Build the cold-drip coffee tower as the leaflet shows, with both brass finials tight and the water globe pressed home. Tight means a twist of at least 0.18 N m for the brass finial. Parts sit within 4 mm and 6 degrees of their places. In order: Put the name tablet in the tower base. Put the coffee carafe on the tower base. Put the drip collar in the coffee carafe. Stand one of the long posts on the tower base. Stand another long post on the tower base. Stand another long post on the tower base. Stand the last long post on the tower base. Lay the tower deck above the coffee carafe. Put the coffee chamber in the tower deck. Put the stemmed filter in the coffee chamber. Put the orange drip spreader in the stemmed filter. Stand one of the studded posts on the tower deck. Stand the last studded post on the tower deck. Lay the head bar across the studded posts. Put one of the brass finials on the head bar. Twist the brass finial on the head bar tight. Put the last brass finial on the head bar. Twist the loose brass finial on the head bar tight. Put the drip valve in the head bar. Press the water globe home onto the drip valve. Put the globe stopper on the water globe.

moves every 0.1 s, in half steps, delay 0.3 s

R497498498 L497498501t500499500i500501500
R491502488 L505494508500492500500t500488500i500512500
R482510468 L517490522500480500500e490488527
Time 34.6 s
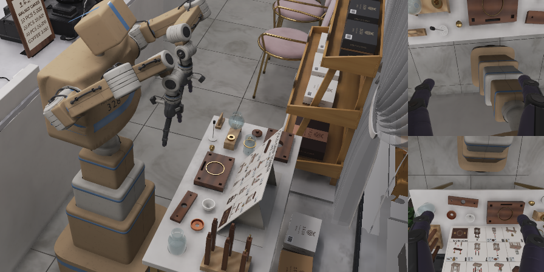C541 R486785580500600500534500594126t500426646i500574647e448703542 L495792640500600500466500406126t500575646i500426647e504713692

R471520444 L533496542500462500500t500489500i500511500e482480548
R461530422 L549510561500446500500t500493500i500510500e478484562
R455536409 L560524575501434498500t500494500i500511500e479492565
R454538403 L565530578501432498500t500495500i500511500e485508562
R452538402 L567534582501430498500t500494500i500511500e495526558
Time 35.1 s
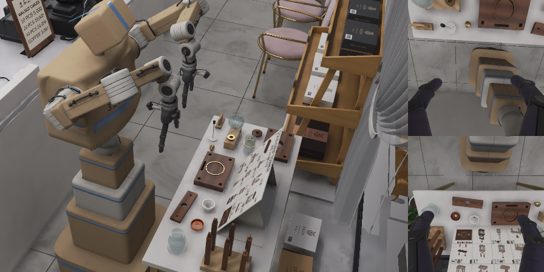C541 R482789572500600500534500594126t500426646i500574647e446704535 L500792647500600500484500401106t500562646i500439647e502711697

R452538402 L565536580501430498500t500493500i500511500e501538552
R452536402 L565538580501430498500t500493500i500511500e502540546
R452538402 L567538582501430498500t500492500i500511500e501540540
R452538402 L565544580501430498500t500492500i500512500e503540530
R454538403 L561554576501434498500t500492500i500512500
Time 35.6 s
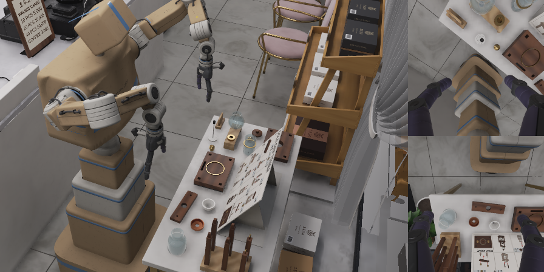C541 R471799547500600500534500594126t500426646i500574647e437710512 L518801667499600500544500410080t500552646i500455647e498715714

R455536406 L557566568501440498500t500492500i500512500
R457534410 L551580562502446497500t500490500i500513500
R464528426 L540592549502456497500t500488500i500506500
R473520445 L529602537501468498500t500488500i500506500e519568495
R484510469e480508490 L519602523501480498500t500487500e519572493
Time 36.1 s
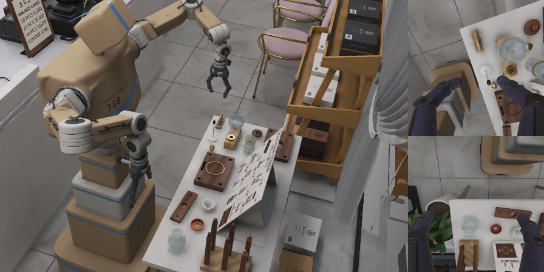C541 R459809523500600501534499594126t500426646i500574647e420719494 L534815687499600499586501450051t500540646i500472647e499726723

Re497500498 L509600512t500496499i500509498e518572490
L502586504499496497500t500486495i500522491e512560489
R497498501 L498564499t500497500i500499500e509544489
L497536498
hold
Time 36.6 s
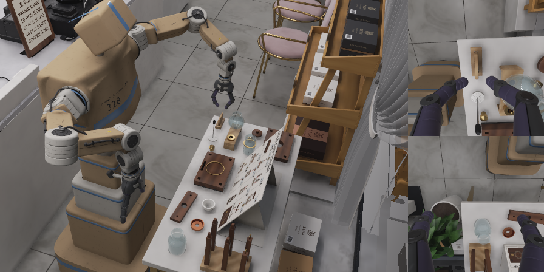C541 R455813513500600500534500594126t500426646i500574647e411724489 L540841694499600500595501469025t500524646i500482646e503742723

hold
hold
hold
hold
hold
R496496502 L497494498
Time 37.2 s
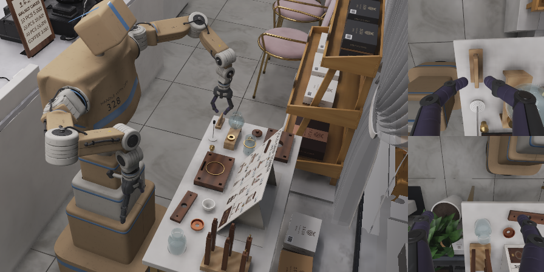C541 R455813513500600500534500594126t500426646i500574647e411724489 L540848694500600500595500470025t500521646i500480647e504748722

hold
R497496501
L497498501
hold
L497502501
L496518502
L498536503501502498500t500498500i500502500
L498536503t500490497i500513496
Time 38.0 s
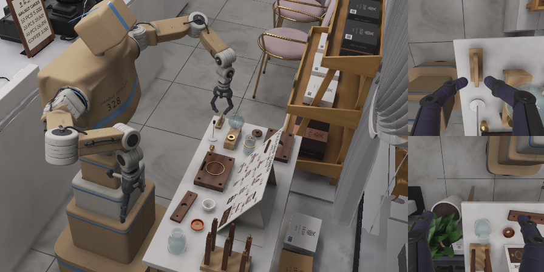C541 R455813513500600500534500594126t500426646i500574647e411724489 L540848694500600500595500470025t500521646i500480647e504748722

L499528502t500496500i500504500
Lt500489496i500516494
L497502501t500499500i500501500
Lt500503501i500496502
Lt500498500i500503500
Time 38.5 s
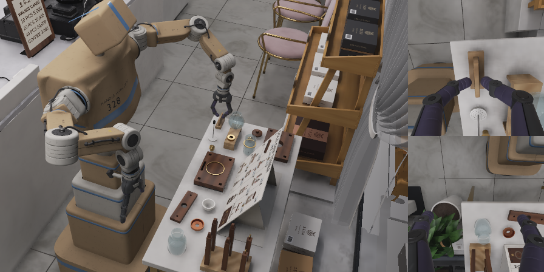C541 R455813513500600500534500594126t500426646i500574647e411724489 L540855694500600500595500469011t500514645i500487645e505752720

Lt500484493i500522489
Lt500473485i500538475
Lt500473483i500538473
Lt500473484
hold
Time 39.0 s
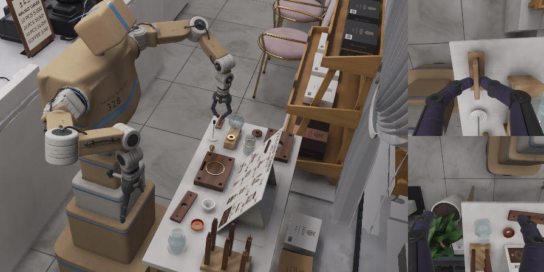C541 R455813513500600500534500594126t500426646i500574647e411724489 L540856694500600500595500469004t500511644i500491645e505753720

hold
L497478501
L492458497
L476450485
L456458473
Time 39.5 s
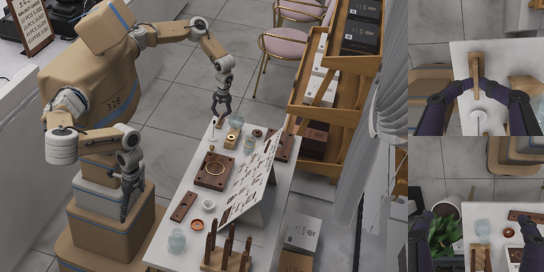C541 R455813513500600500534500594126t500426646i500574647e411724489 L540856694500600500595500469001t500509644i500492644e504753720

L431470455
L413480444
L405488437
Re504502500 L402494434e516500470
L403496428
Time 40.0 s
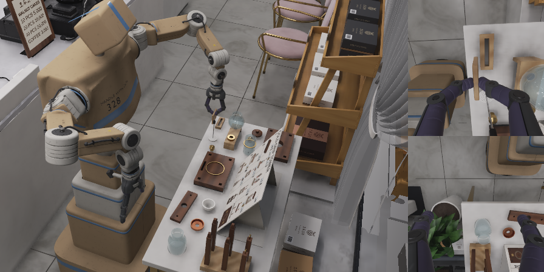C541 R455813513500600500534500594126t500426646i500574647e411724489 L527846686501600500595499469001t500509644i500492644e502748725

L412496422
L429494409
L446494398
L471494391
L496492389e518498384
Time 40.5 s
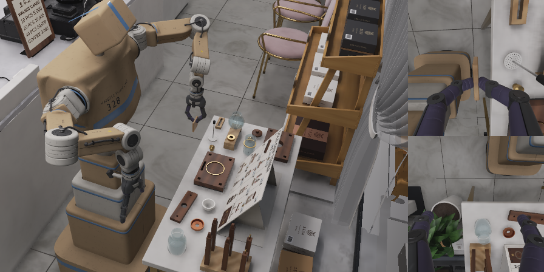C541 R455813513500600500534500594126t500426646i500574647e411724489 L506845669501600500595499469001t500509644i500492644e506748716

L520490388e509490390
Re502498501 L537490391
L545492394
L549494398
L548498403
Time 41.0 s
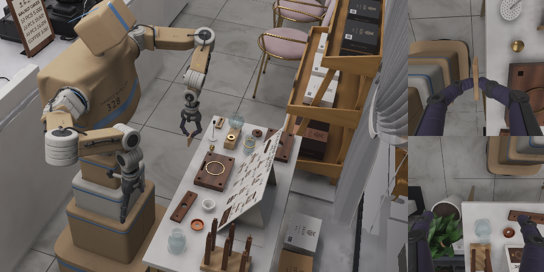C541 R455813512500600500534500594126t500426646i500574647e411724489 L504844640500600501595500469001t500509644i500492644e513748688

L543504416
L531512439
L520518463
L510512487
hold
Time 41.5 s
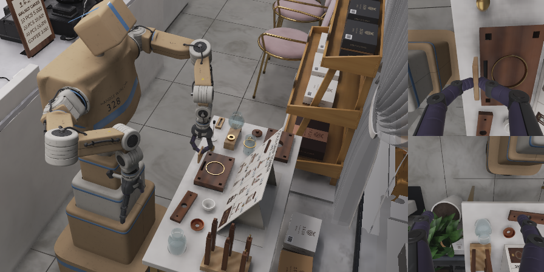C541 R455813512500600500534500594126t500426646i500574647e411724489 L516844615500600501595501469001t500509644i500492644e509749664

hold
L499498502
hold
hold
hold
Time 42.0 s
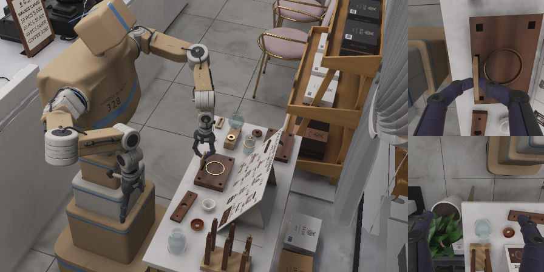C541 R455813513500600500534500594126t500426646i500574647e411724489 L518847612500600500595500469001t500509644i500492644e507751658

hold
L499496506
L499498506
L499498506
L500498504
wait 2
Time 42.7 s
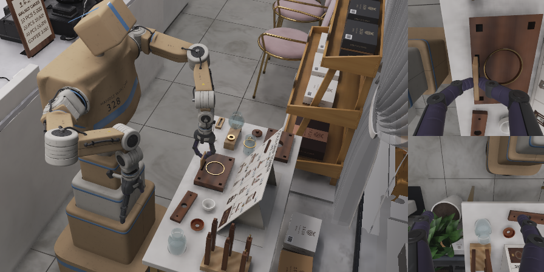C541 R455813512500600500534500594126t500426646i500574647e411724489 L518847612501600500595500469001t500509644i500492644e507751658

L501502503502500501500
L503506502502498501500
hold
L499500502
hold
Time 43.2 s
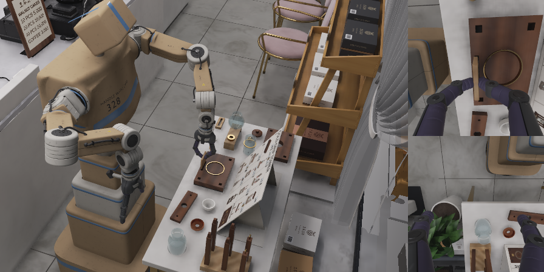C541 R455813512500600500534500594126t500426646i500574647e411724489 L519848612500600501595500469001t500509644i500492644e507752658

hold
L497498505494500494500
L493496507485502486500
L491496511478502482500
L487496513478502482500
L487500513480502483500
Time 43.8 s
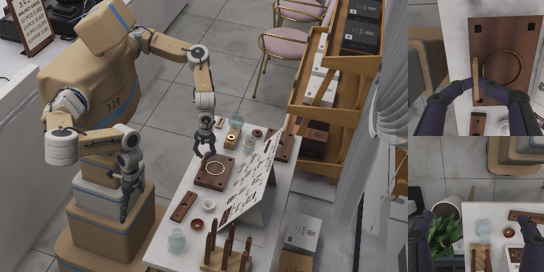C541 R455813512500600500534500594126t500426646i500574647e411724489 L519848612505600497595495469001t500509644i500492644e508752662

L492502509487500490500
L496504507495500497500
L498502503
L497500505
L502500504502500508500
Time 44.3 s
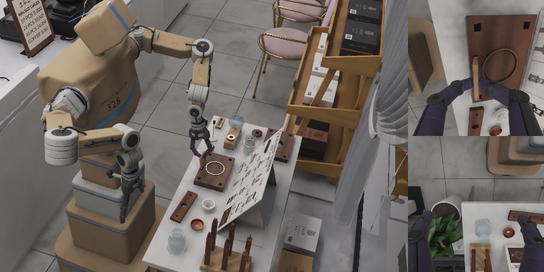C541 R454813513500600500534500594126t500426646i500574647e411724489 L517848614516597483593480470001t500509644i500492644e511753672

L508500503506500518500
L512500500508500521500
L511500497509500520500
L508502495513500517500
L505504496514500511500
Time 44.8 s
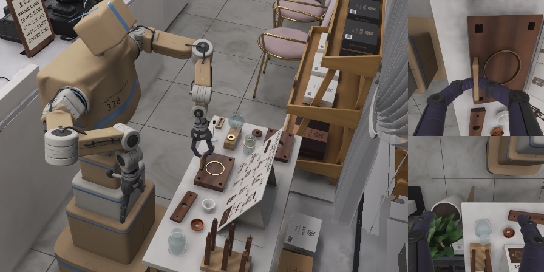C541 R455813512500600500534500594126t500426646i500574647e411724489 L518849614508599486595488470001t500509644i500492644e511754672

L500506496512500503500
L498508496512500496500
L496508495510500495500
L497508498508498495500
L497508501
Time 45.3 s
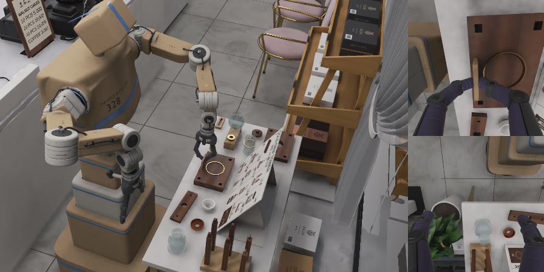C541 R455813512500600500534500594126t500426646i500574647e411724489 L519851613498600496595501469001t500509644i500492644e508754662

L498508503501500498500
L498506503
L499504502
L499504502
hold
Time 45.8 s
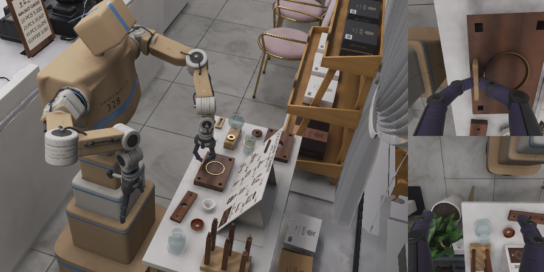C541 R455813512500600500534500594126t500426646i500574647e411724489 L519854612500600501595500470001t500509644i500492644e506756656

hold
Lt500480489i500529482
Lt500493497i500511495
R501496503t500505500i500494500 L498496503t500501500i500499500
R514494500500496500500t500512500i500488500 L498476503t500503500i500497500
R533496497500492500500t500512500i500489500 L497452508t500504500i500496500
R556510493500488500500t500510499i500490499 L498434534
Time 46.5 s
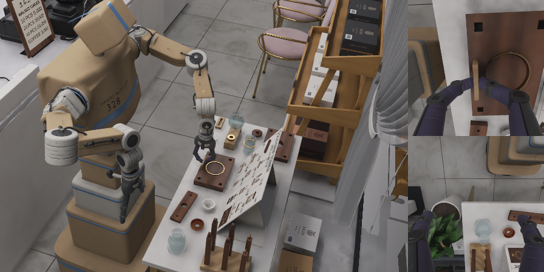C541 R455813512500600500534500594126t500426646i500574647e411724489 L519854612500600501595500469003t500510644i500491644e506757656

R574528491500484500500t500507500i500489500 L495432565
R582540492499480497500t500505500i500489500 L495434588t500503501i500496501e526446587
R588548491499480497500t500505500i500488500 L492438601t500504502i500495502
R586552490499480497500t500506500i500489500 L490442607e510444598
R585554492499482497500t500507500i500489500e577554538 L491446610t500503501i500497501e501446602
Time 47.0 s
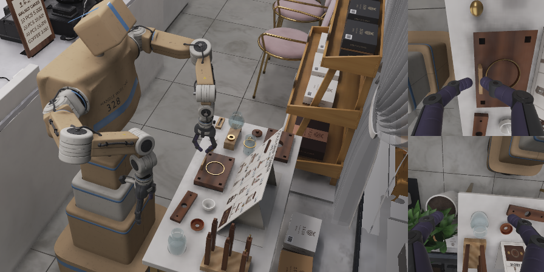C541 R468817510499600501525500597098t500442646i500556647e420725492 L518842620501600501595499469011t500515644i500487644e510749665

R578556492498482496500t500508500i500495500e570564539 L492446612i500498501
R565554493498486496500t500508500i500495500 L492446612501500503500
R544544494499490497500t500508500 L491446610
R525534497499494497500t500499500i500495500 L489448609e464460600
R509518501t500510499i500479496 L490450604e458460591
